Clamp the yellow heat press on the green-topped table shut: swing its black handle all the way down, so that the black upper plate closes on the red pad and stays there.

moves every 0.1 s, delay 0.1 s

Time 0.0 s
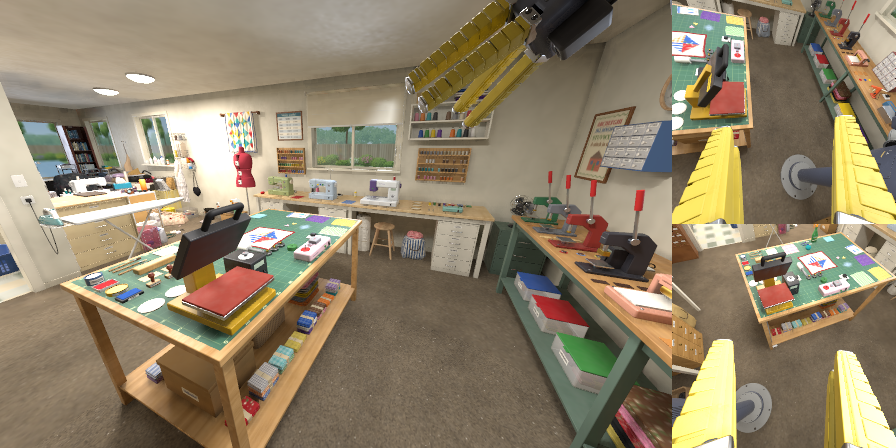C519 R534486336446566552575508566110e622512315 L383486322556561556582468453110e337529257

hold
L502504508500500503500
L506509521500499507497
L511515535501498510507
L513518543501497513506
L513520546501497514500
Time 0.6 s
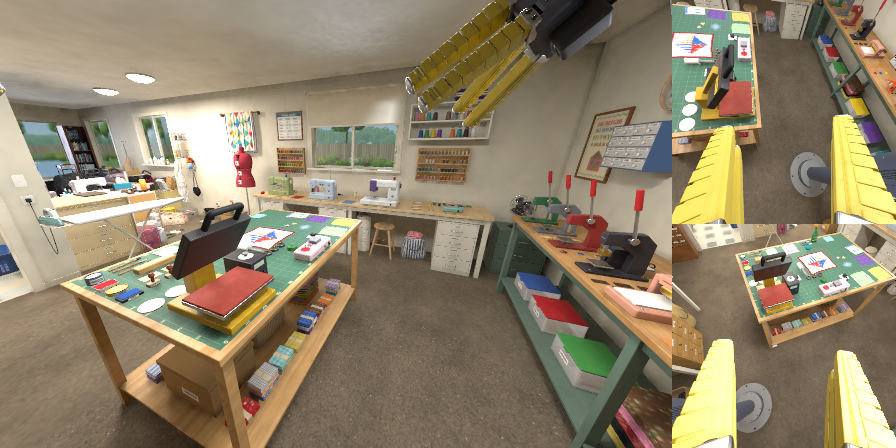C519 R534486336446566552575508566110e622512315 L387492335546568558587480454107e340527263

L514520547502497514490
L514520547502498514500
L513520547502498514491
L513520548502497514500
L513520548502497514494
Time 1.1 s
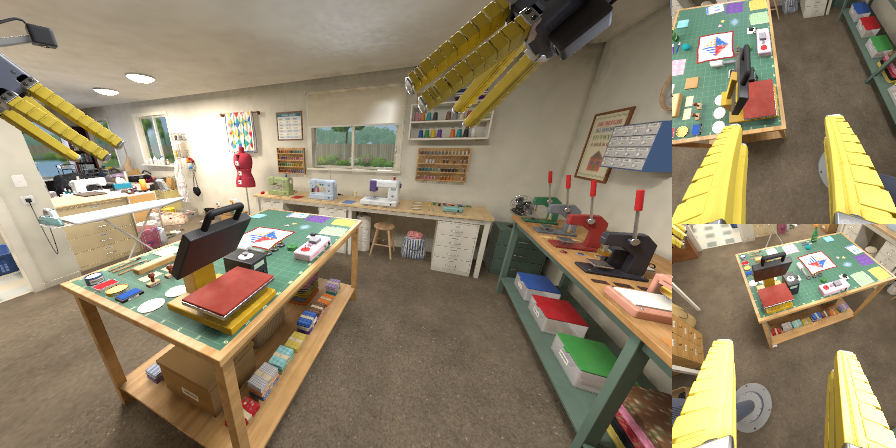C519 R534486336446566552575508566110e622512315 L394502360526575560591503458094e348523277

L513521548501497514500
L512521547501497513493
L512521547502497513500
L511521548502497514494
L511522548502498514500
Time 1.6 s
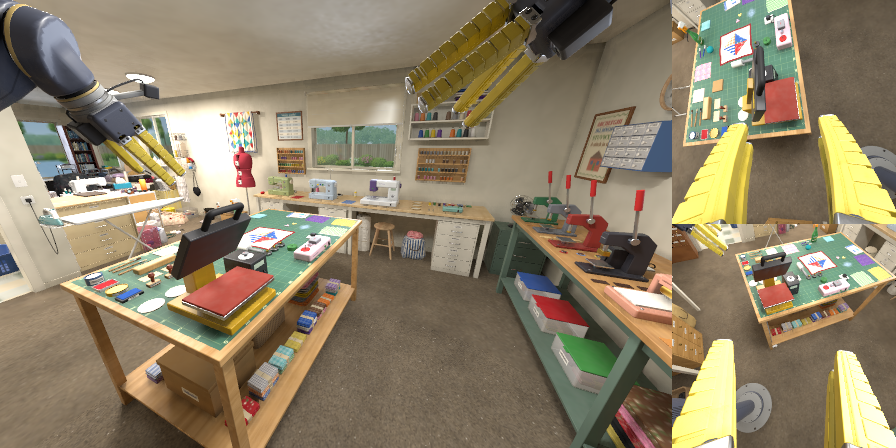C519 R534486336447566552575508566110e622512315 L400514385504578562589526462079e360520291

L510522547502498514495e527503530
L509523547502497514500
L508523548502497514500
L507524547502497514500
L505525546502497514500e532502525
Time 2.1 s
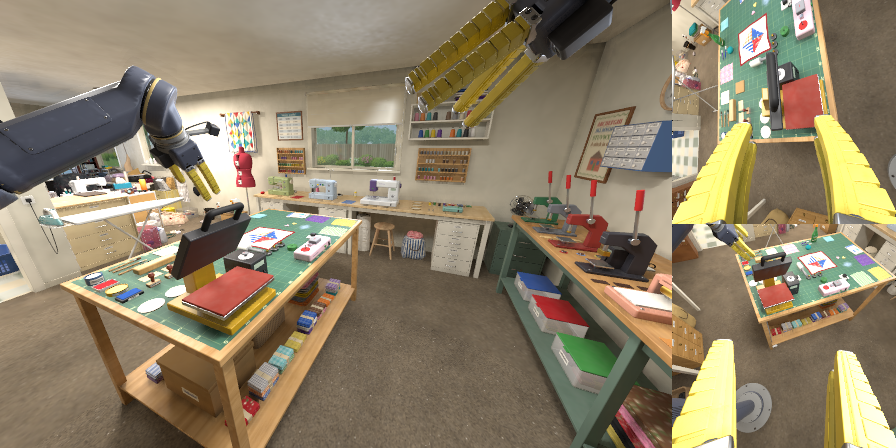C519 R534486336447566552575508566110e621512315 L405526409482575563581548466075e376521306

L502526545502498514500e532502523
L500526543502498514503e532501520
L497524535502498512500e526503517
L494520527502498510500e519504512
L494513517502499506500e511503507
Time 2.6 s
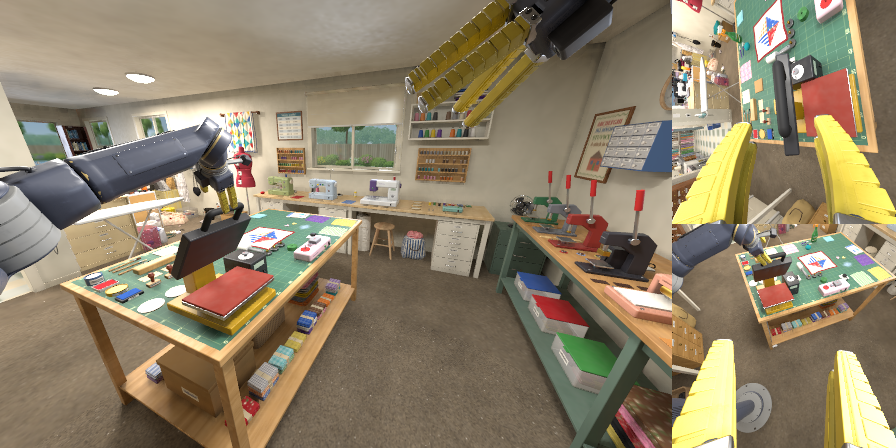C519 R534486336446566552575508566110e622512315 L404538429464568564570565470078e391522316

L497506507501500503494
hold
hold
L499500500500500499504
hold
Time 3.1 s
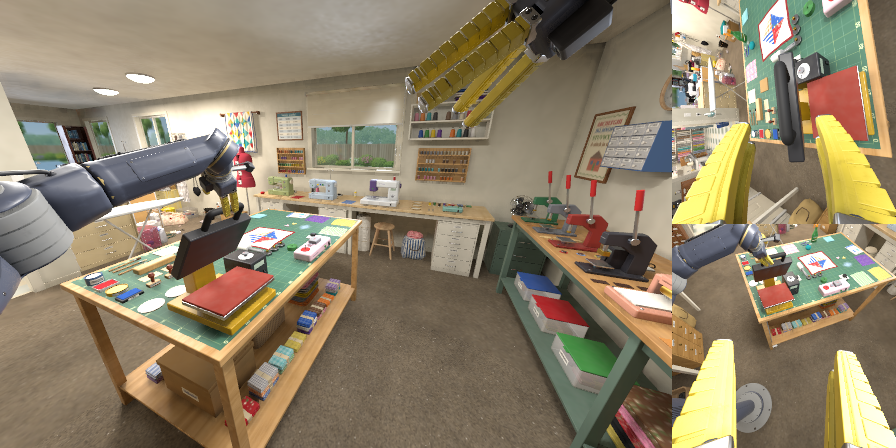C519 R534486336446566552575508566110e622512315 L404540431462567564568567470074e392523317

L500500500
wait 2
L499501501500500500507
L495508508
L491517516500499500490
L488523521
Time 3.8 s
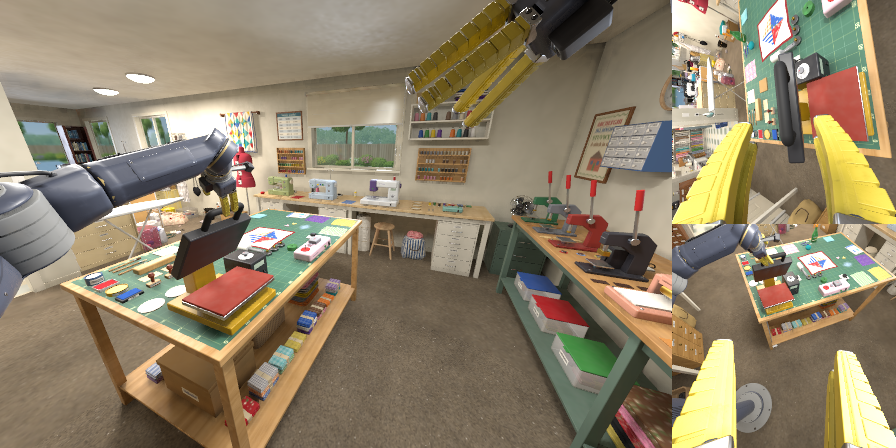C519 R534486336446566552575508566110e622512316 L402542433463567564569566470072e394525319

L487524522501500501485
L486524523
L486524523501500500488
L489521520
L491516515
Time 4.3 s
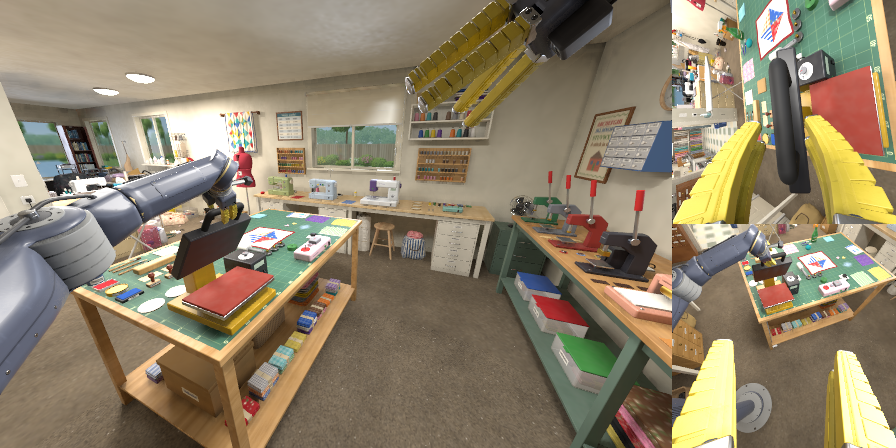C519 R534486336446566552575508566110e622512315 L395555445462567564569566471048e401535325

L495509508500500501500
L498502503
hold
L499499500501500500460
L500500500500500500460
